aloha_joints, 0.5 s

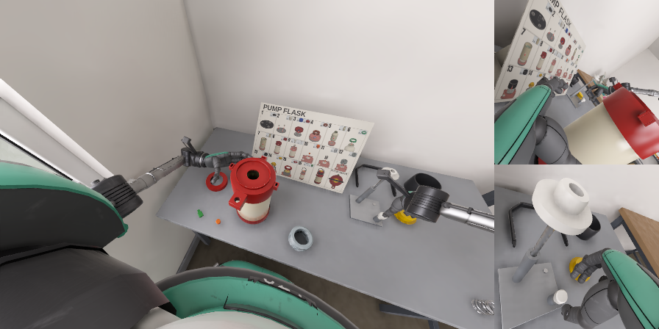R joints 89 63 -123 106 33 -63 114, 468 -356 797, 1 0 -100, 73 -68 0, 42, tips 15 19 125, 23 75 126, 6 76 125, -10 40 66, -22 39 60. L joints 30 36 -37 48 142 -89 -28, 418 191 855, -56 -83 1, -83 56 -1, 96, tips 15 36 106, 21 -130 107, 4 -130 108, -13 -130 105, -30 -123 85. Torso joints 296. Base. Head 19 48. Camera 105 25 1344, 58 22 -79, 32 -95 -2
[0.521, 0.629, -0.643, 0.843, 2.480, -1.561, -0.486, 1.00, 0.015, 0.036, 0.106, 0.021, -0.130, 0.107, 0.004, -0.130, 0.108, -0.013, -0.130, 0.105, -0.030, -0.123, 0.085, 1.556, 1.104, -2.152, 1.844, 0.571, -1.097, 1.990, 0.43, 0.015, 0.019, 0.125, 0.023, 0.075, 0.126, 0.006, 0.076, 0.125, -0.010, 0.040, 0.066, -0.022, 0.039, 0.060, 0.296, 0.000, 0.000, 0.000, 0.330, 0.839]

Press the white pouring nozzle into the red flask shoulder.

[0.522, 0.628, -0.643, 0.841, 2.479, -1.561, -0.486, 1.00, 0.015, 0.036, 0.106, 0.021, -0.130, 0.107, 0.004, -0.130, 0.108, -0.013, -0.130, 0.105, -0.031, -0.125, 0.083, 1.502, 1.062, -2.149, 1.799, 0.543, -1.081, 2.040, 0.41, 0.015, 0.020, 0.124, 0.023, 0.074, 0.126, 0.006, 0.074, 0.125, -0.010, 0.040, 0.065, -0.021, 0.039, 0.060, 0.296, 0.000, 0.000, 0.001, 0.330, 0.839]
